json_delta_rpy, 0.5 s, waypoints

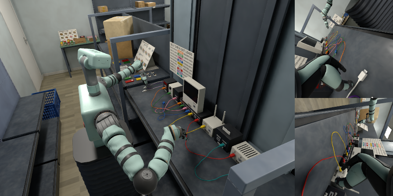R 436 -267 115, 68 -17 -72, 24 97 0, 14, tips 13 21 104, 13 59 105, 6 37 62. L 474 527 70, 17 1 -98, -8 100 0, 17, tips 12 -18 104, 13 -60 105, 5 -36 62. Base. Camera -6 -924 882, 27 80 -53, 93 -36 -7

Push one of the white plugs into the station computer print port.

{"right": {"position": {"x": 0.1, "y": -1.0, "z": -0.4}, "grip": 0.17, "thumb": {"thumb_x": 0.2, "thumb_y": 0.2, "thumb_z": 0.0}, "index": {"index_x": 0.2, "index_y": 0.0, "index_z": 0.0}, "middle": {"middle_x": 0.0, "middle_y": 0.1, "middle_z": 0.0}}, "left": {"position": {"x": -14.8, "y": 1.5, "z": -56.7}, "rotation": {"roll": 0.6, "pitch": -6.6, "yaw": 2.3}, "thumb": {"thumb_x": 0.2, "thumb_y": 0.0, "thumb_z": 0.0}, "middle": {"middle_x": -0.1, "middle_y": -0.3, "middle_z": -0.2}}}
